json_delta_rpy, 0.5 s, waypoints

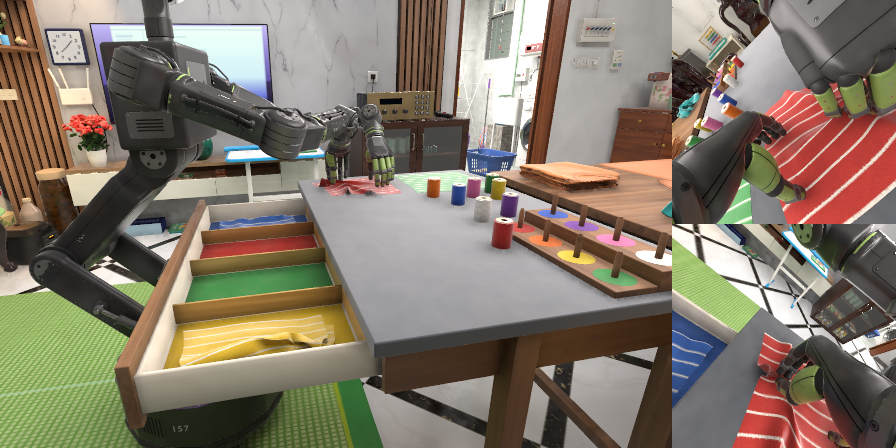R 450 109 763, -1 0 -100, -15 99 0, 0, tips 15 42 122, 21 57 124, 4 57 124, -12 53 122, -28 55 109. L 590 139 754, 0 -1 -100, -14 99 -1, 83, tips 15 6 123, 21 -90 126, 4 -93 125, -13 -90 122, -27 -91 108. Base. Camera 413 -1085 1041, 3 94 -33, 100 -5 -2

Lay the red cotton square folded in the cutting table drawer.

{"right": {"position": {"x": 0.0, "y": 0.5, "z": 0.0}, "thumb": {"thumb_x": 0.5, "thumb_y": 5.1, "thumb_z": -1.9}, "index": {"index_x": 0.3, "index_y": -4.4, "index_z": -1.3}, "middle": {"middle_x": 0.1, "middle_y": -1.3, "middle_z": -0.5}, "ring": {"ring_x": 0.0, "ring_y": -0.1, "ring_z": 0.0}, "little": {"little_x": 0.1, "little_y": 0.0, "little_z": 0.0}}, "left": {"position": {"x": -1.3, "y": 3.9, "z": -3.9}, "rotation": {"roll": 0.0, "pitch": 0.2, "yaw": 0.1}, "grip": 0.73, "thumb": {"thumb_x": 0.3, "thumb_y": -5.3, "thumb_z": 1.1}, "index": {"index_x": 0.0, "index_y": -3.4, "index_z": -0.1}, "middle": {"middle_x": -0.1, "middle_y": -0.1, "middle_z": 0.3}, "ring": {"ring_x": 0.0, "ring_y": -1.3, "ring_z": -0.2}, "little": {"little_x": -0.2, "little_y": -1.8, "little_z": -0.5}}, "base": {"forward": -0.1, "left": -0.1, "turn_left": 0.0}}
